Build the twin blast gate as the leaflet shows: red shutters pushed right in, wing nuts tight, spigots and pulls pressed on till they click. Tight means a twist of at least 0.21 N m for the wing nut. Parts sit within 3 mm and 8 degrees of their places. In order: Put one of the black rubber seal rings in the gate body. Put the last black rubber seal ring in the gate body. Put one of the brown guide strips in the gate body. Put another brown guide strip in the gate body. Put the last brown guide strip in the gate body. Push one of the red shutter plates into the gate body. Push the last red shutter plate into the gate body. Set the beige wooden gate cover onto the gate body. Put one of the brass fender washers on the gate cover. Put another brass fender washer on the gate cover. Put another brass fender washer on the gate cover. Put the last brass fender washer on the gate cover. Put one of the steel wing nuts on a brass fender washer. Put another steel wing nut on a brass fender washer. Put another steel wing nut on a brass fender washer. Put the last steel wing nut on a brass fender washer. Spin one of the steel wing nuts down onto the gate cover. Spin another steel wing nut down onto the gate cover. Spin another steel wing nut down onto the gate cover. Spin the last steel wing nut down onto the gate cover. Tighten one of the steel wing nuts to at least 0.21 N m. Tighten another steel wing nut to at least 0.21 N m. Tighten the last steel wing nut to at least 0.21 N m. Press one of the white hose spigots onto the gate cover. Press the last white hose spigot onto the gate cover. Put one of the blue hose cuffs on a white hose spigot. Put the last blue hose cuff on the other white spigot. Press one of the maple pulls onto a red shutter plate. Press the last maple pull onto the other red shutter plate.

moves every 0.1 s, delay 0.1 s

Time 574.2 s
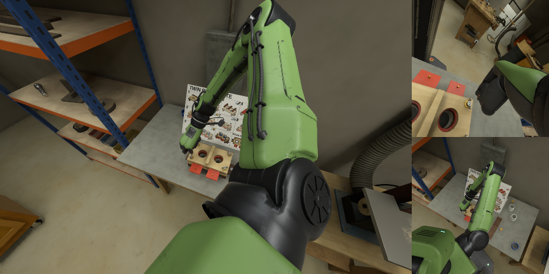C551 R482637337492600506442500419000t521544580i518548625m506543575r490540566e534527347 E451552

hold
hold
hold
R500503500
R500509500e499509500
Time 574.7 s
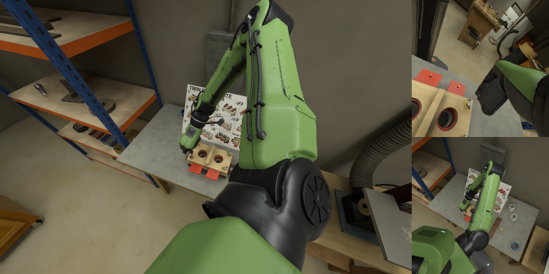C551 R482637337491599505444500417000t521544580i518548625m506543575r490540566e532526347 E451552

R500517500e499516500
R499521500e499520500
R499521500e499520500
R499514500e499514500
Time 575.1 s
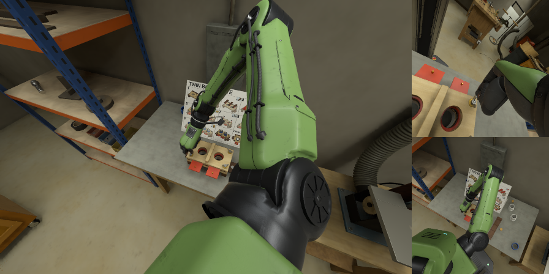C551 R482637337492600505444500417000t521544580i518548625m506543575r490540566e532527347 E451552

hold
hold
hold
hold
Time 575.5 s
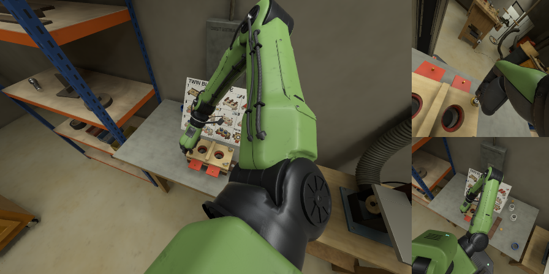C551 R482636337492600505444500417000t521544580i518548625m506543575r490540566e532526347 E451552

hold
R500502500
R500506500e499506500
R500512500e499511500
R500515500e499514500
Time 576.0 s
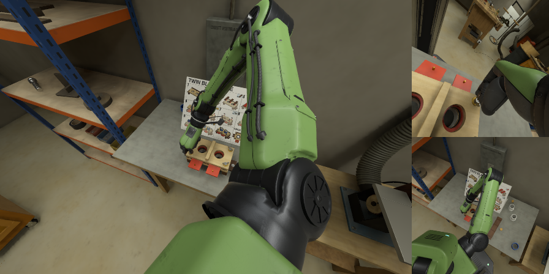C551 R482637337492600505444500417000t521544580i518548625m506543575r490540566e532526347 E451552

R499511500e499511500
hold
hold
hold
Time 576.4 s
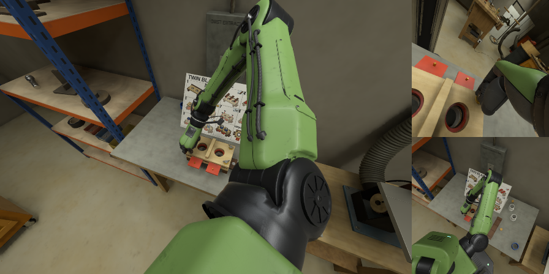C551 R481636337492600505444500417000t521544580i518548625m506543575r490540566e532526347 E451552

hold
hold
R499501501502500499500
R497500501503500499500
R496500501504502500500
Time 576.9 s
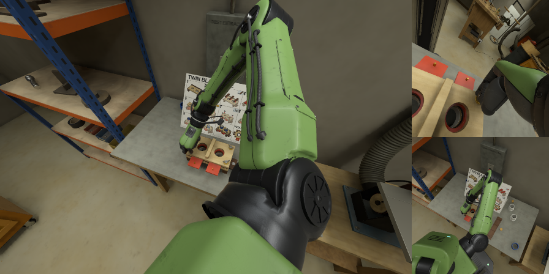C551 R481636337492599506444501417000t521544580i518548625m506543575r490540566e531526347 E451552

R496499501504505501500
R497499502503507502500
R496499502502509503500
R495500503502510504500
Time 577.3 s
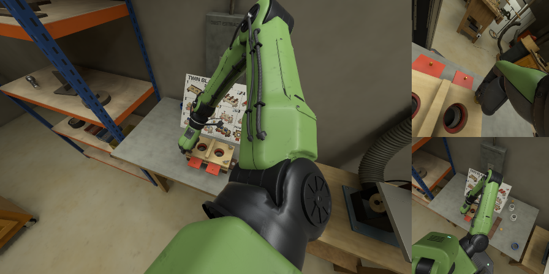C551 R480637337492599511439504421000t521544580i518547624m506543575r490540566e532526347 E451552

R495500504502510504500i499503501
R496499504501509505500
R497499505501509506500i498505502
R497499506501509507500
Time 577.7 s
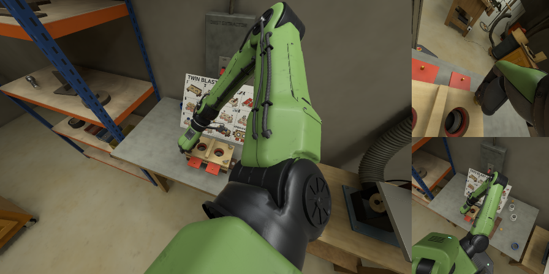C551 R479637337488598514429501430000t521544580i518545624m506543575r490540566e540529347 E451552

R497499507501509508500i498507502
R497499507501509509500i498506502
R497499508500509510500
R497498509498509509500
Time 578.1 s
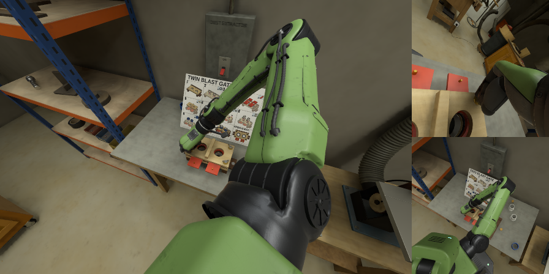C551 R479637337479597515421492440000t521544580i518544623m506543575r490540566e552536345 E451552

R497498509497510508500i497509503
R497499510497510507500i497510503
R497499510496509505500i497511503
R496500510496509504500i497512504
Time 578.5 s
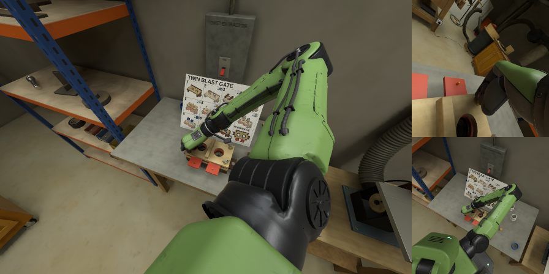C551 R479637338470595512415480451000t521544580i518543623m506543575r490540566e563545341 E451552

R496500511496509504500
R497500511495510503500i497512504
R497500512494510502500i496514504
R497500512493511502500i496515504
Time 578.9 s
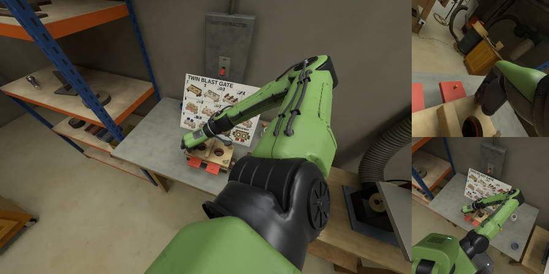C551 R478637338467594508411471464000t521544580i518542622m506543575r490540566e569551339 E451552

R497500512492511502500
R498501513492511501500i496516505
R497501513492512500500i495516505
R497501514492512499500i495517505
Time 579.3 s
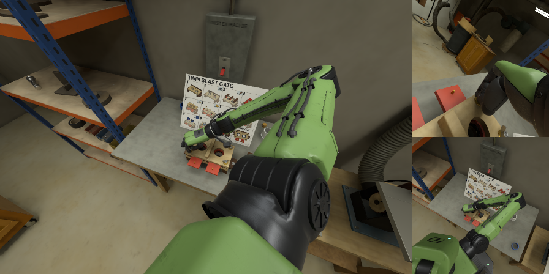C551 R478637339465594501408466480000t521544580i518543622m506543575r490540566e572555337 E451552

R498501514492510498500i495517505
R499501514496507499500
Ri495518505
Ri495518505
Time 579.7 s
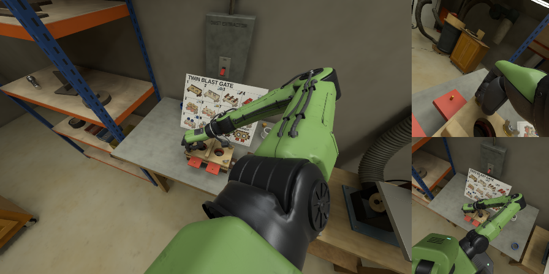C551 R478637340466594494406466497000t521544580i518543622m506543575r490540566e573556336 E451552

Ri495519505
R499501513501501499500i495520504
R501501512501497498500
R503501511501492498500
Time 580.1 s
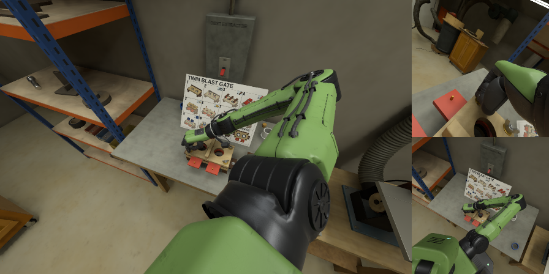C551 R478637340466594494406466498000t521544580i518544623m506543575r490540566e574557336 E451552

R501501510503492499500i495520504
R499500508506494499500
R498500506507495500500
R498500505507495500500
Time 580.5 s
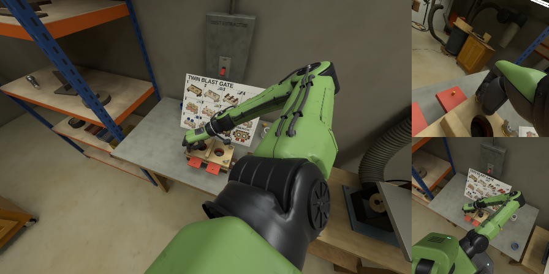C551 R479637339468595493407467486000t521544580i517549625m506543575r490540566e571553338 E451552

R497500505508494499500
R497500504508493499500
R497500503508493499500i496516503
R497500503508493500500
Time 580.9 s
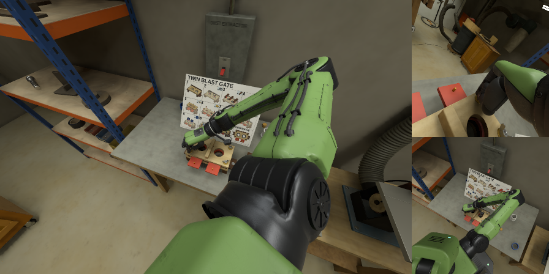C551 R479637339469595499408470474000t521544580i517550625m506543575r490540566e569550339 E451552

R497499503508494500500i496513502
R497499503508494499500
R497499503507493498500i496512502
R497500503507493499500
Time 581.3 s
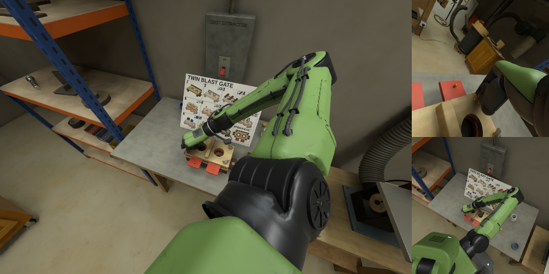C551 R479637338469595506411474462000t521544580i517550625m506543575r490540566e566548340 E451552

R497500504507495500500i497511502
R497500505507498502500
R497500507505501504500
R497500509502505505500i497512502
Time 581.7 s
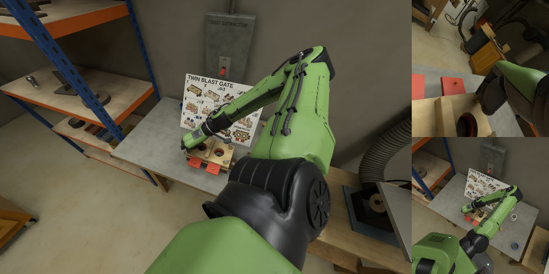C551 R478637339469594513414478453000t521544580i517549625m506543575r490540566e565547341 E451552

R497500511499507505500i496512502
R497500512498507504500
R497500514497507503500i496513503
R497499515496507502500
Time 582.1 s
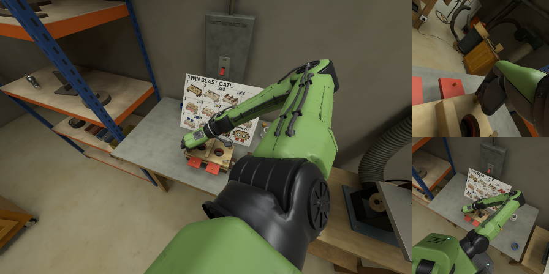C551 R478637339463592513413471460000t521544580i517547624m506543575r490540566e570553338 E451552

R497500515498506501500
R497500514i496513503
Ri496514503
hold
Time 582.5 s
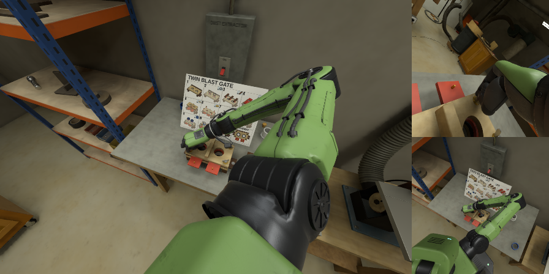C551 R478637340462592511411467467000t521544580i517547624m506543575r490540566e572555337 E451552

Ri496516503
R498499516499504500500i495518504
R498499517495507500500i496514504
R497499518495508500500
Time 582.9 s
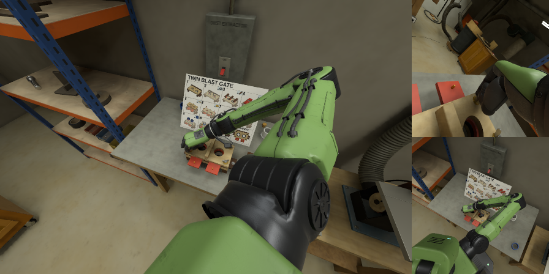C551 R478637340462592510411467469000t521544580i517548623m506543575r490540566e573556337 E451552

R497500518496508499500i497510503
R497500519496508499500i497509503
R497500520496508499500i497508502
R498500520496508499500i497507502
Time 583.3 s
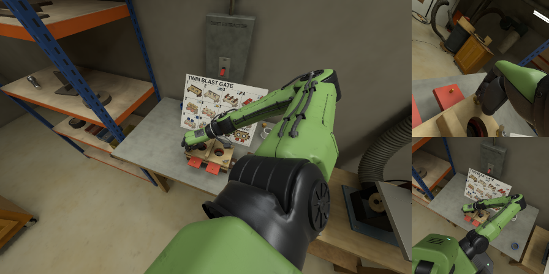C551 R478637340463593504408465481000t521544580i518547624m506543575r490540566e574557336 E451552

R499500521497507499500
R500501520499505499500i497507502
R500501520i498506502
Ri498505502
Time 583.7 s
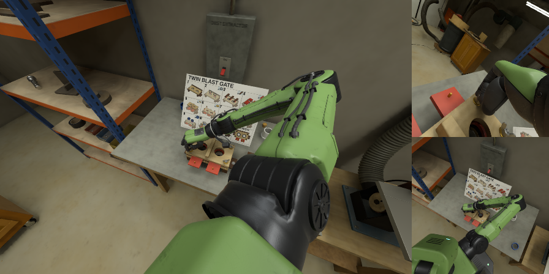C551 R478636341464593500407464490000t521544580i518546623m506543575r490540566e574557336 E451552

hold
Ri498504501
R501501518504499499500i499502500
R502501517506495499500
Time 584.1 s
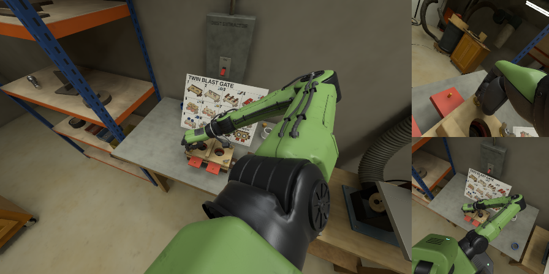C551 R478636341464593500407464490000t521544580i518545623m506543575r490540566e575557336 E451552

R501501516508494499500i498502501
R500501516509495500500i499501501
R500501516510496500500i499500500
R500501516510496501500i500498499
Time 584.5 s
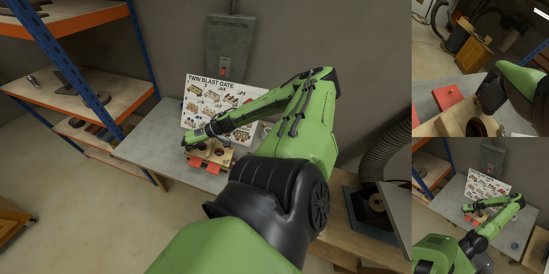C551 R478636340464593504409465479000t521544580i517546624m506543575r490540566e573556337 E451552

R499501517509498502500i500497499
R499501517508500504500i499498500
R500502519505503503500i500498499
R500502520502505502500i499500499
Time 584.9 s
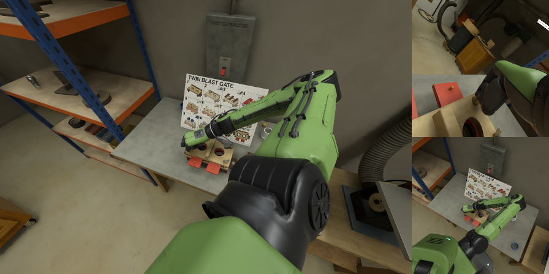C551 R477636340460591511411465471000t521544580i518544623m506543575r490540566e575558336 E451552

hold
Ri500500499
hold
Ri499501500
Ri499502500
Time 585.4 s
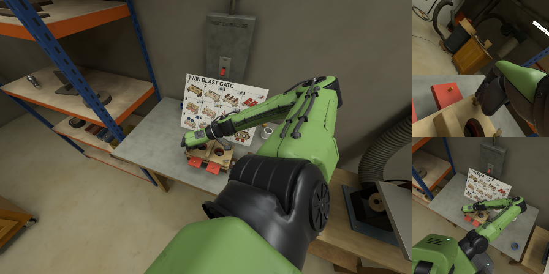C551 R477636341458590512411462474000t521543580i518543623m506543575r490540566e576560334 E451552

R502502521i498503500
R502502522
R502502523i498504501
R501502523503502500500i498504501
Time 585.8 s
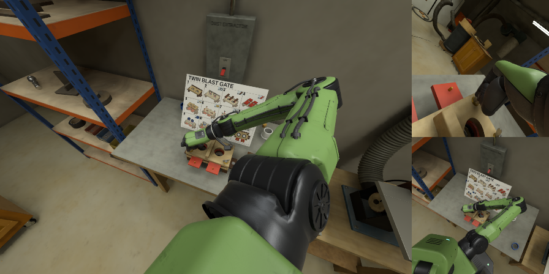C551 R477637341458590512411462474000t521543580i518544623m506543575r490540566e577560334 E451552

Ri498505501
R501502523
Ri498506502
hold
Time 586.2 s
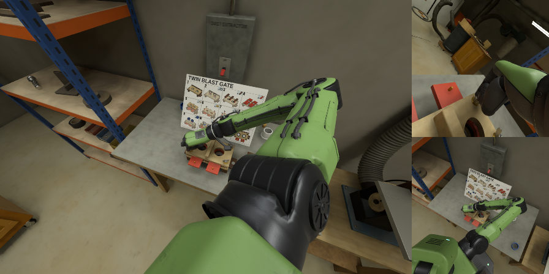C550 R477637341458590512411462474000t521543580i518544623m506543575r490540566e577561334 E451552

Ri497507502
R501502519502500499500i497509502
R501502515501498498500i497510502
R501502512500496498500
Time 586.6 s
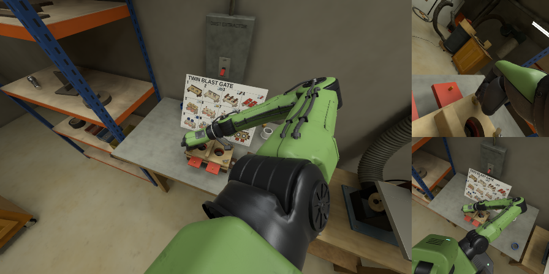C551 R477637341458590511412462473000t521544580i518546624m506543575r490540566e576561334 E451552

R501501508500496499500i497509502
R501501504500497499500i497509502
R501500502499498499500i496510502
R500500500499498499500
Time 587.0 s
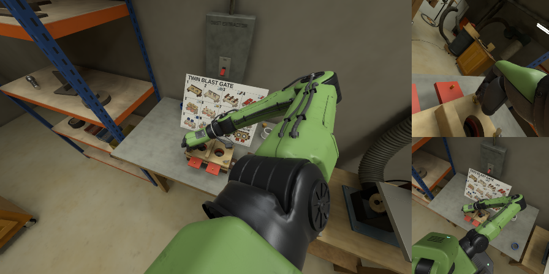C551 R478637339459591508413463468000t521544580i517548625m506543575r490540566e575558334 E451552

R499499498499498500500
R499499498
Ri497506501
R500500500i500498500
Ri501496499
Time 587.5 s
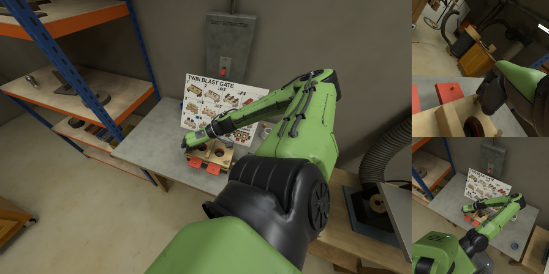C551 R478636338459591505413463467000t521544580i516552626m506543575r490540566e574557335 E451552

hold
hold
R500498500
R500492500e499491500
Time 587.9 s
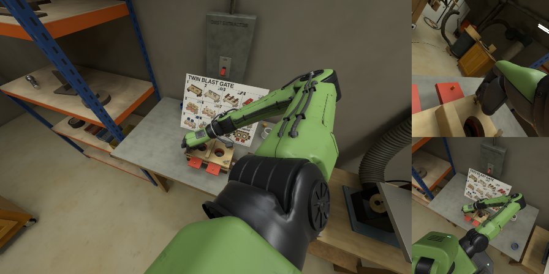C551 R478636338459591505413463467000t521544580i517548625m506543575r490540566e574557335 E451552

R500485500e499485500
R500483499e500483500
R500488499e500488500
hold
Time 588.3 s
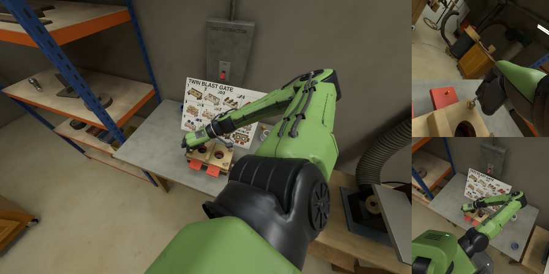C551 R478636338459591505413463467000t521544580i517548625m506543575r490540566e574557335 E451552

hold
hold
hold
hold
R500500501501499499500
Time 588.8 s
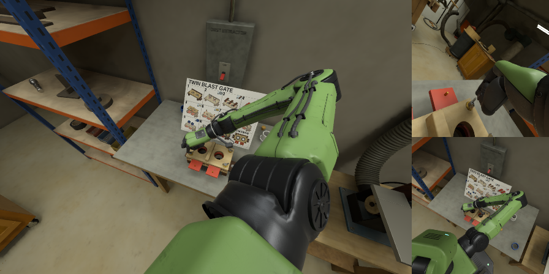C551 R478637338459591505413463467000t521544580i517548625m506543575r490540566e574557334 E451552

R501500502502497498500
R502500505503495496500
R503500508504493494500
R505500511504491493500
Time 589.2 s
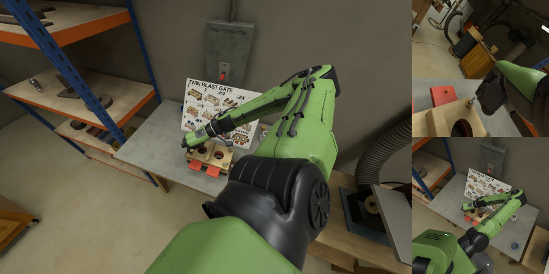C551 R479637339461592506414466463000t521544580i517548625m506543575r490540566e572553336 E451552

R507500514503491493500
R507500515502492494500
R508501515501493494500
R508501515501494494500
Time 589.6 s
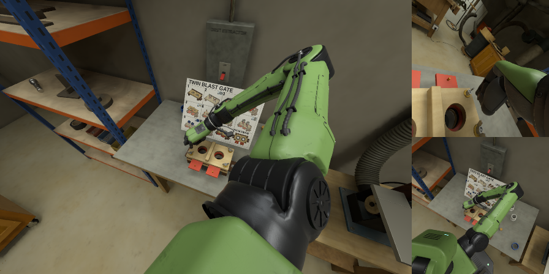C551 R482637345469595506416476450000t521544580i517548625m506543575r490540566e564545341 E451552

R507500515501495494500
R507501515501495494500
R508501515501495494500
R507501514501494493500
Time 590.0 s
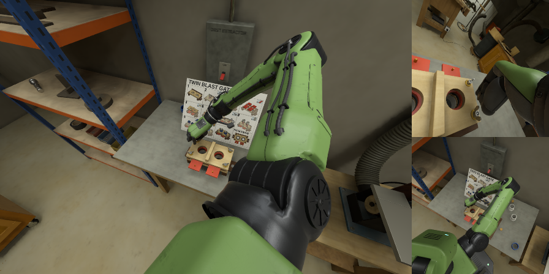C551 R486637351477597506419484443000t521544580i517548625m506543575r490540566e556539344 E451552

R505501512502493492500
R502503507503491492500
R500505502503491492500
R498506500503491492500
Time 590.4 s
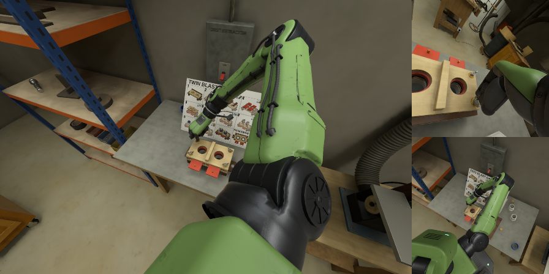C551 R488638356487599506425494435000t521544580i517548625m506543575r490540566e546534346 E451552

R498506500503491492500
R498507500502491492500
R498507499502492493500
R498505499501494495500
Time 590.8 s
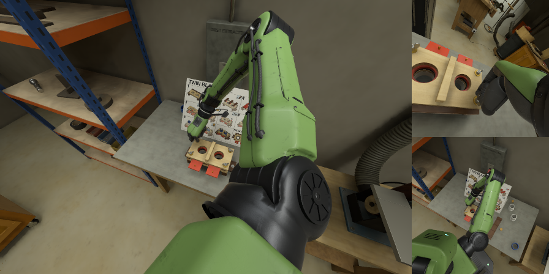C551 R488641356498600509434506425000t521544580i517548625m506543575r490540566e534531348 E451552

R499504499500496496500
R500502499500498498500
hold
hold
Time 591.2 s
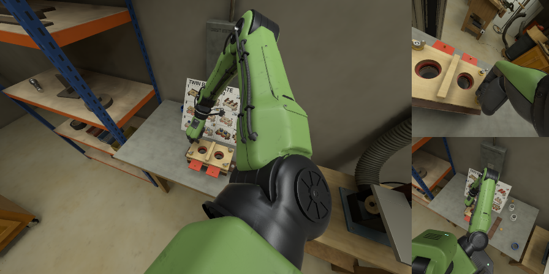C551 R488643356503599510440510421000t521544580i517548625m506543575r490540566e527531349 E451552

R499500501501500499500
R498500502
R496500503502500499500
R495500502502502499500
